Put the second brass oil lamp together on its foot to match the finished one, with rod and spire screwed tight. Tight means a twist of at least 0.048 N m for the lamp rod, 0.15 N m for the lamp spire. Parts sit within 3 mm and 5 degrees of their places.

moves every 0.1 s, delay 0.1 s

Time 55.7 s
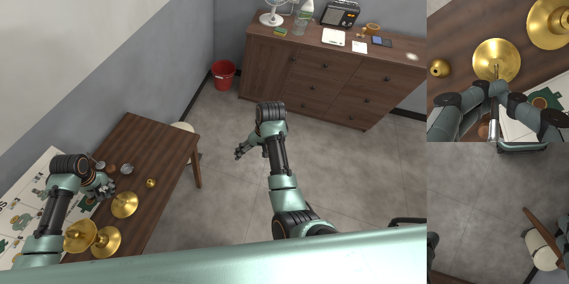C557 R544668347499600499401499490126t500425646i512574647m488574647e552625269 L402685312499600498420498439000t500507645i512502642m488493646e410622233

L508498498500486500500t500501500i500499500m500499500
L507498499500475500500t500502500i500498500m500498500
L506499500500460500500t500502500i500497500m500497500
L505499501500448500500t500502499i500496500m500497499
L502499502500442500500t500505500i500490502m500494500
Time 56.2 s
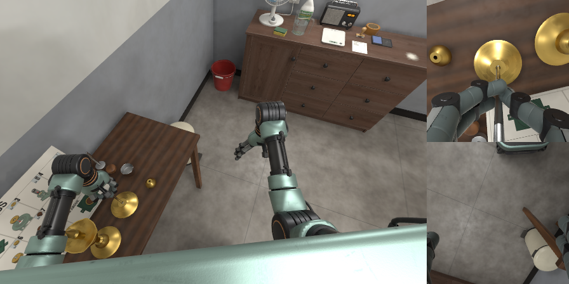C557 R544668347499600499401499490126t500425646i512574647m488574647e552625269 L404685312499600498446498416000t500510645i512501642m488490647e412623232

L500499502500440500500i500488503m500495500
L499499502500441500500i500489503
L498499502500441500500t500499500i500496503m500502500
L499499501500441501500t500495500i500501502m500505500
L499498501500441501500i500503501
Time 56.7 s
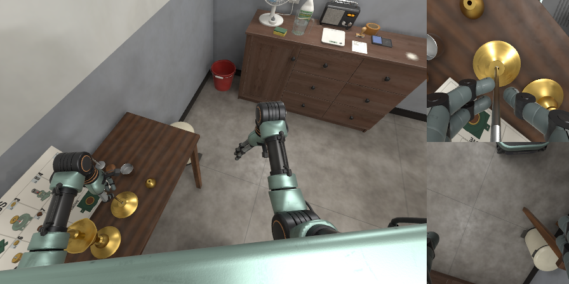C557 R544668347499600499401499490126t500425646i512574647m488574647e552625269 L404685313501600498545498411011t500515645i512488646m488486647e412623234

L500498501501449500500t500495500i500505500m500505500
L499499500501462500500t500495500i500506500m500501499
L499499499500476500500t500495500
Lt500499499i500501499m500505498
Lt500496497i500503497m500508497
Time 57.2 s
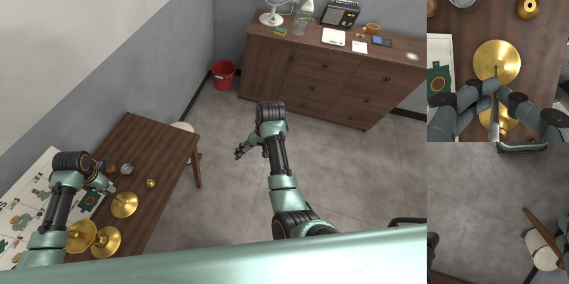C557 R544668347499600499401499490126t500425646i512574647m488574647e552625269 L404685314502600500595498469000t500507646i512494647m488487647e412623235

hold
Lm500507498
Lt500495498i500502500m500507498
Li500502500m500508498
L502499499500504500500
L502499499500510500500t500494497m500508497
L503500499500522500500i500503499m500509497
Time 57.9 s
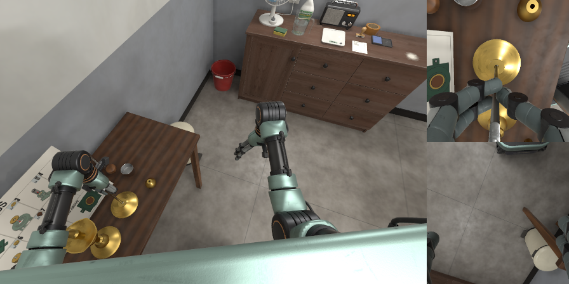C557 R544668347499600499401499490126t500425646i512574647m488574647e552625269 L403685314502600500595498469000t500507644i512496645m488489647e412623235

L503500498500535500500t500493497
L503500498500543500500
L503499498500546500500t500492497i500504498m500510496
L503499498500546500500t500491496i500505498m500511496
L502499497500546500500t500491495i500506497m500511495
